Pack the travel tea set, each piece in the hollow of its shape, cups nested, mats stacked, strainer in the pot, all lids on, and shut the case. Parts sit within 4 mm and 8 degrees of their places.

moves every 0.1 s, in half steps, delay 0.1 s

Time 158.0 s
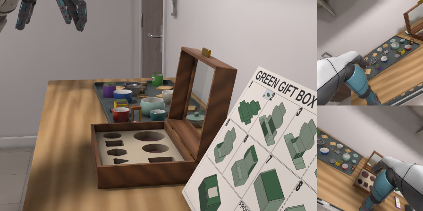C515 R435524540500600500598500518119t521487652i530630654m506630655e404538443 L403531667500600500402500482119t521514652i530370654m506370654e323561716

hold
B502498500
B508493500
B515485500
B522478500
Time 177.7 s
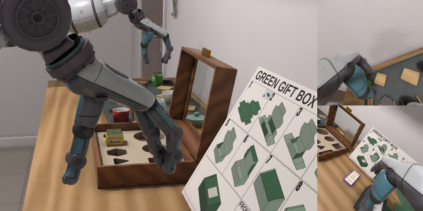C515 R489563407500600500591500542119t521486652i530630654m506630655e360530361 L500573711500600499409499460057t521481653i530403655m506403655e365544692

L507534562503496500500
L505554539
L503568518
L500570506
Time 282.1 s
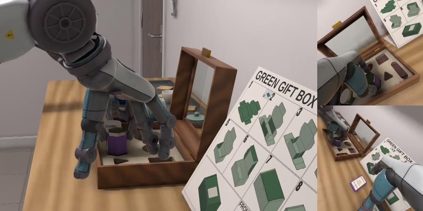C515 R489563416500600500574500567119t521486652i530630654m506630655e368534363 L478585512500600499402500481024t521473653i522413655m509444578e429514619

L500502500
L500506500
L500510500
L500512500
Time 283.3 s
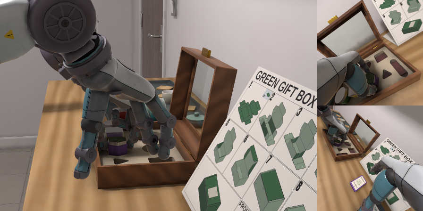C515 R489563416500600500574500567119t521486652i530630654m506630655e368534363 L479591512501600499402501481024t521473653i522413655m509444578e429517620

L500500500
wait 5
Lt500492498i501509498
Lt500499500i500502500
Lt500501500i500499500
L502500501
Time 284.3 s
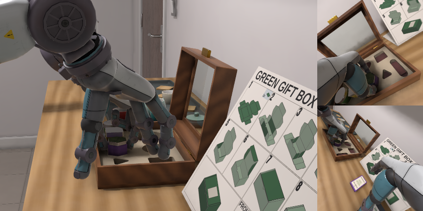C515 R489563416500600500574500567119t521486652i530630654m506630655e368534363 L479591512501600499402501481026t521475653i522412655m509444578e429517620

Li500499500
Lt500501500i500499500
Lt500503500i499496500
Lt500504500
Lt500503500i500498500
Lt500499500i500499500m500501506
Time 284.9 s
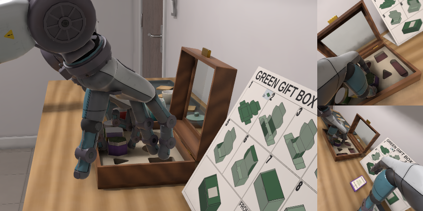C515 R489563416500600500574500567119t521486652i530630654m506630655e368534363 L479591512501600499402501481031t521478653i522409655m509444578e429517620

hold
Lm500501505
Lm500501506
Lm500501506
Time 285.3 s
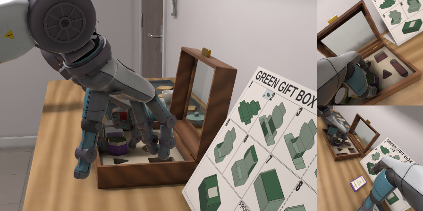C515 R489563416500600500574500567119t521486652i530630654m506630655e368534363 L479591512501600499402501481030t521477653i522408655m509445584e429517620

Lm499500506
Lm499500504
hold
L500494500
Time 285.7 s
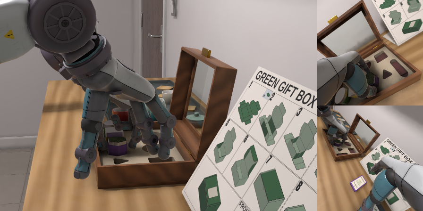C515 R489563416500600500574500567119t521486652i530630654m506630655e368534363 L479591512501600499402501481030t521477653i522407655m508446591e429517620

L500476500m500499501
L499454502
L499434504e491462508
L500430516
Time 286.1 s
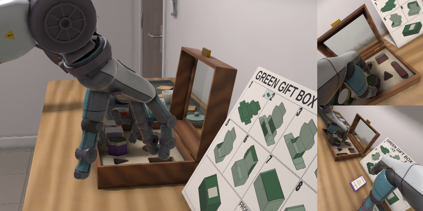C515 R489563416500600500574500567119t521486652i530630654m506630655e368534363 L479586512501600499402501481030t521477653i522407655m508446592e429515620

L501446535500498500500
L502472558500496500500e477484547
L504488578499494502500
L503498591500494503500
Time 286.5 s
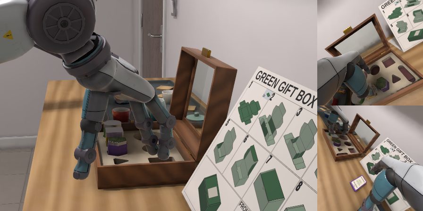C515 R489563416500600500574500567119t521486652i530630654m506630655e368534363 L479575519501600499402501479030t521477653i522407655m508446593e425509627

L500502594502494501500e462500573
L502502592500492500500
L501502589500492500500
L501502589502494501500e459504562
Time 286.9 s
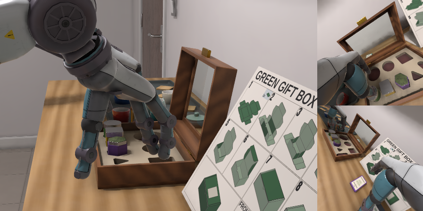C515 R489563417500600500574500567119t521486652i530630654m506630655e368534363 L479574539501600498403501475030t521477653i522407655m508446593e417509643

L503502591502494501500
L503500591502494501500e454502558
L501502589500494500500
L501502589500492500500e450506557
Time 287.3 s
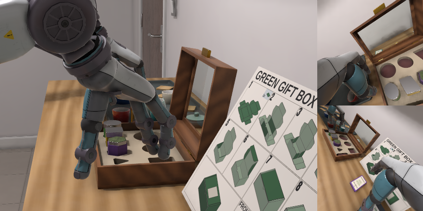C515 R489563416500600500574500567119t521486652i530630654m506630655e368534363 L480575559500600499405500470030t521477653i522407655m508446593e407511657

L502502592502492501500
L503500591502494501500e448504550
L503502591500494500500
L503502591500494500500
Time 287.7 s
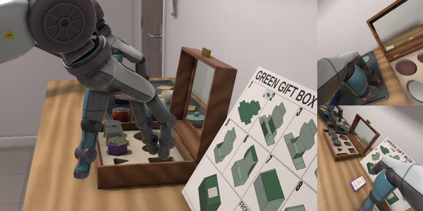C515 R489563416500600500574500567119t521486652i530630654m506630655e368534363 L481575579500600499406500465030t521477653i522407655m508446593e396512670

L503502591500492500500e449510543
Re500494500 L502502592501492498500
L503500591501494498500e447502536
L499506589502494501500
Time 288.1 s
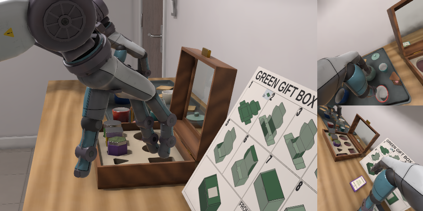C515 R489563416500600500574500567119t521486652i530630654m506630655e368533363 L482575598501600499408501460030t521477653i522407655m508446593e384515680

L503496588500494500500
L500502591502494501500
L502500592502492501500e452506527
L500500591500492500500
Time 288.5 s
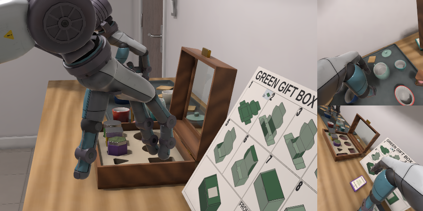C515 R489563416500600500574500567119t521486652i530630654m506630655e368534363 L482576618500600499410500456030t521477653i522407655m508446593e373518687

L501502589501494498500
L500504591501494498500e455512521
L500500591500494500500
L502500592500494500500e463504515
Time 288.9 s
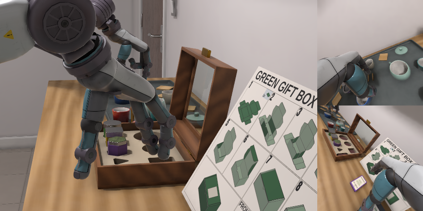C515 R489563416500600500574500567119t521486652i530630654m506630655e368533363 L482576638500600500412500452030t521477653i522407655m508446593e363520692

Re500502500 L503502593500492500500
L502502592501492498500e468508512
L500504591503494500500
L504496592501494498500
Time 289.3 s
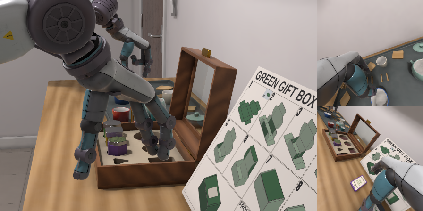C515 R489564416500600500574500567119t521486652i530630654m506630655e368534363 L482577658500600499415499447030t521477653i522407655m508446593e355522695

L502506592500494500500e478506507
L502502592500494500500
L503500591501492498500
L501502589501492498500
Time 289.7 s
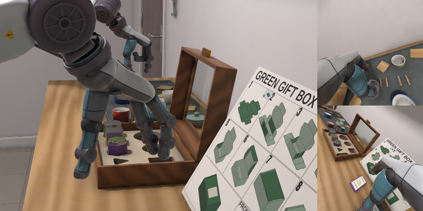C515 R489563416500600500574500567119t521486652i530630654m506630655e368533363 L483576678500600499417499444030t521477653i522407655m508446593e350523697

L501502589503494500500e487500502
L501502584503494500500
L501506568500494500500
L502516549
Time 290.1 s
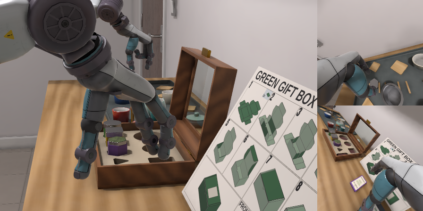C515 R489563416500600500574500567119t521486652i530630654m506630655e368534363 L484577697500600500420500440030t521477653i522407655m508446593e348524698

L502526525501498498500
L500526506
L500514500
hold
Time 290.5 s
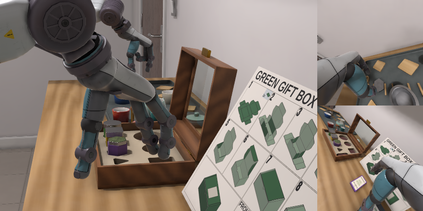C515 R489563416500600500574500567119t521486652i530630654m506630655e368534363 L484582704500600500421500438030t521477653i522407655m508446593e348526698

hold
hold
Lt500502500i500497500
Lt500512502i499486502
Lt500524501i499473500
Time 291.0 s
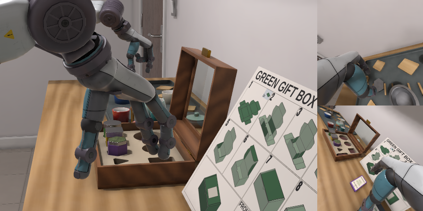C515 R489563416500600500574500567119t521486652i530630654m506630655e368534363 L484582704500600500421500438032t521478653i522405655m508445593e348526698

Lt501527500i500471498
Lt501524497i501479496
Lt500515497
hold
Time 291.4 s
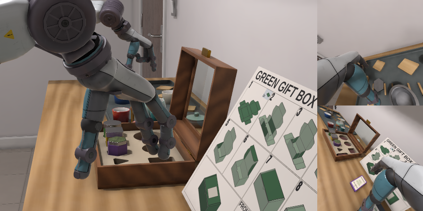C515 R489563416500600500574500567119t521486652i530630654m506630655e368534363 L484582704500600500421500438080t522509653i522373653m508445593e348526698

hold
hold
L500504500t500496501i500504501
L500508500t500493502i500509503
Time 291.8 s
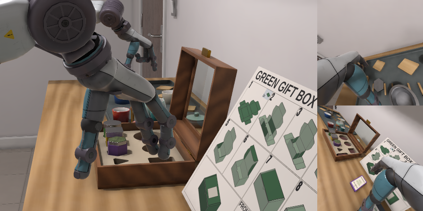C515 R489563416500600500574500567119t521486652i530630654m506630655e368534363 L484582704500600500421500438085t521514652i522371653m508445593e348526698

L498514499t500489503i500513503m500500498
L498518499t500496500i500506500m500501500
L500518500t500495499i500505499m500500501
L500518500t500495499i500504499
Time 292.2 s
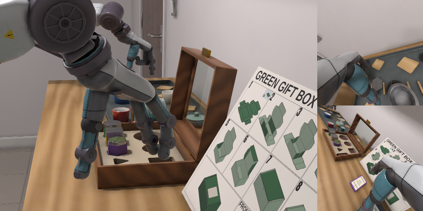C515 R489563416500600500574500567119t521486652i530630654m506630655e368534363 L484585704500600500421500438069t522504654i522383655m508446592e348527698

L500518500t500492500i500508500e503498500
L500520500t500490500i500510500
L502518501t500489500i500510496
L500522500t500491498i500510491
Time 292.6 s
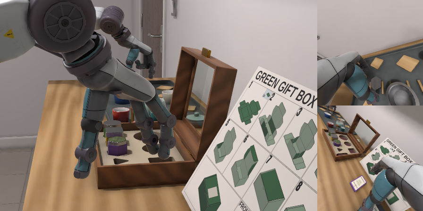C515 R489563416500600500574500567119t521486652i530630654m506630655e368533363 L484589704500600500421500438055t522494653i522393655m508445593e348527698

L500520500t500491492
L500518500t502490485i501504492
L500516500t500496493i501504492
L500514500t500499496i501503494
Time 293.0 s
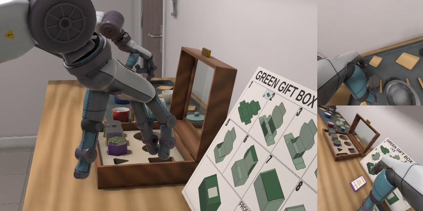C515 R489563416500600500574500567119t521486652i530630654m506630655e368533363 L484593704500600500421500438036t523481643i523403644m508445593e348528698

L500512500t501498496i500500501
L500508500t501498496i500500499
hold
Lt500500499
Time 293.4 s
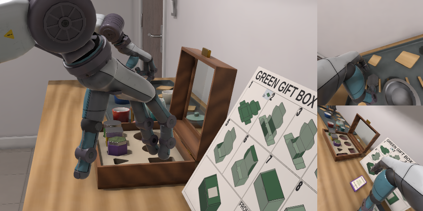C515 R489563416500600500574500567119t521486652i530630654m506630655e368533363 L484596704500600500421500438034t524479639i523405640m508445593e348529698

hold
Lt500500499
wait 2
L500502500
L499506502
L499508502
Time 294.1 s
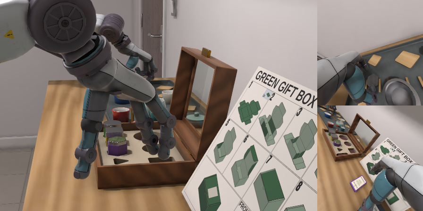C515 R489563416500600500574500567119t521486652i530630654m506630655e368533363 L484596704500600500421500438033t523479638i524405639m508445593e348529698

L497510503
L497510503
L499510502
L500510500
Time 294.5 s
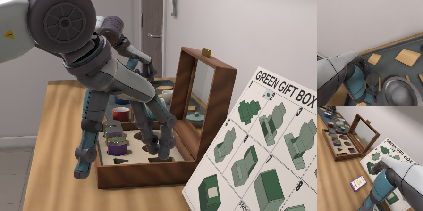C515 R489563416500600500574500567119t521486652i530630654m506630655e368533363 L484598704500600500421500438033t523479638i524405639m508445593e348530698

L500512500
L500512500
L500512500
L500508500
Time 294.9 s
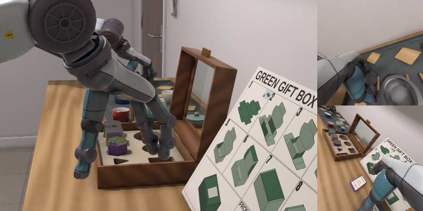C515 R489563416500600500574500567119t521486652i530630654m506630655e368533363 L484600704500600500421500438033t523479638i524405639m508445593e348531698

L500504500
L500502500
Lt501497495i501502496
Lt500497500i500503500m500500499
Lt500500499i500500499
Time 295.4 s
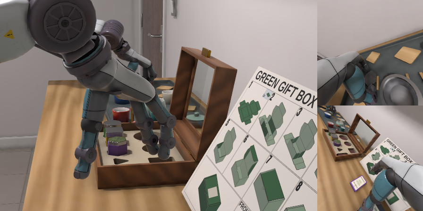C515 R489563416500600500574500567119t521486652i530630654m506630655e368533363 L484601704500600500421500438031t524477635i524407637m508445593e348531698

Lt500500501i500501500
Lt501497499i501504498m500500498
L500502500t500500499i500500499m500500501
Lt500499500i500500499m500500501
L500504500t500501498i500498499
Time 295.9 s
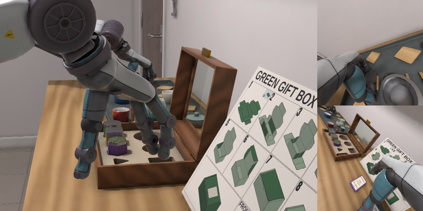C515 R489563416500600500574500567119t521486652i530630654m506630655e368533363 L484602704500600500421500438028t524476635i524409636m508445592e348531698

L500504500
L500504500
L500504500
L500504500
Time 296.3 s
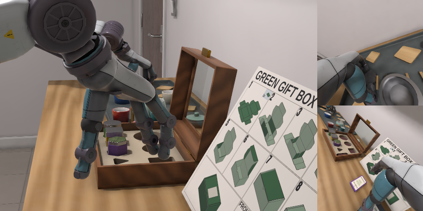C515 R489563416500600500574500567119t521486652i530630654m506630655e368533363 L484602704500600500421500438029t524476633i525408635m508445593e348531698

L500504500
L500504500
L500504500
L500504500e503494500
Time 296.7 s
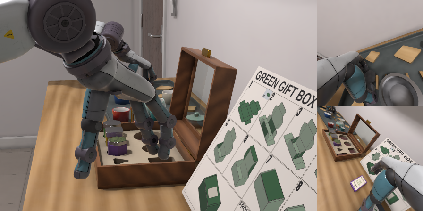C515 R489563416500600500574500567119t521486652i530630654m506630655e368533363 L484603705500600500421500438029t524476633i525408635m508445593e348532698

L500506500
L500500500
hold
Li500500501
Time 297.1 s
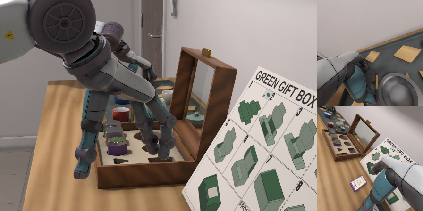C515 R489563416500600500574500567119t521486652i530630654m506630655e368534363 L484603705500600500421501438029t524476633i525408635m508445593e348531698

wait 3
Lt500498500i500502500
Lt500495500i500505500
Lt500496500
Lt500499500i500501500
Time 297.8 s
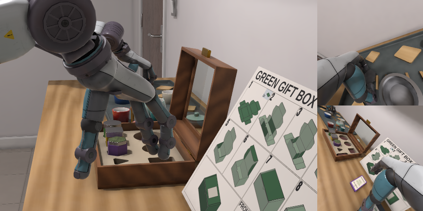C515 R489563416500600500574500567119t521486652i530630654m506630655e368534363 L484603705500600500421500438027t524474633i525409635m508445593e348531698

Lt500498499i500501499m500500499
Lt500497499i500503499m500501496
L500502500
L500502500t500497499m500500496
Li500504499m501500496
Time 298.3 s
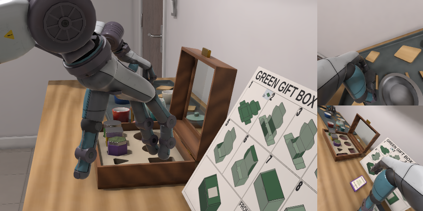C515 R489563416500600500574500567119t521486652i530630654m506630655e368534363 L484603705500600500421500438025t524473633i525410635m508446590e348531698

Lm501500496
Lm500500496
L500504500
Lm500500497
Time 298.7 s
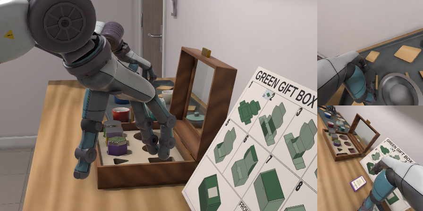C515 R489563416500600500574500567119t521486652i530630654m506630655e368534363 L484603705500600500421500438025t524473633i525410634m509446584e348531698

L500502500
Lm500499498
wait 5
L500504500501500498500
L500504500503500497500
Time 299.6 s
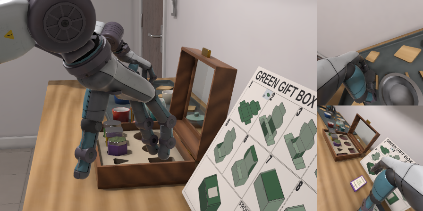C515 R489563416500600500574500567119t521486652i530630654m506630655e368534363 L484603705500600500421501438025t524473633i525411634m509445581e348531698

hold
L500504500501500498500
L500504500503500497500
hold
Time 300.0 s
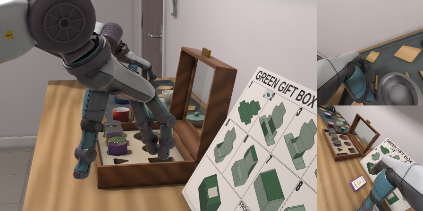C515 R489563416500600500574500567119t521486652i530630654m506630655e368534363 L484603705503600502422503438025t524473633i525410635m509445581e348531698

L500504500501500498500
L500504500501500498500
hold
hold
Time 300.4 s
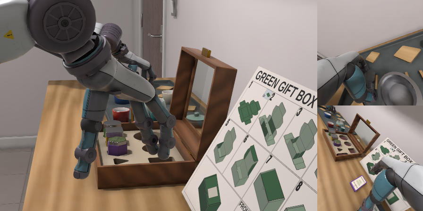C515 R489563416500600500574500567119t521486652i530630654m506630655e368534363 L484603704504600503421505438025t524472632i525410635m509445581e347531699

L500500503
L500494503
L500488500
L500484500
L500482500
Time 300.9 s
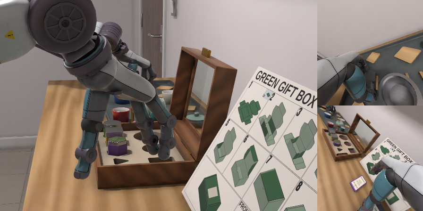C515 R489563416500600500574500567119t521486652i530630654m506630655e368534363 L484602704504600503421505438025t524472633i525410635m509445581e347531699

L500482500e500490500
L500484500
L500486500
L500490500
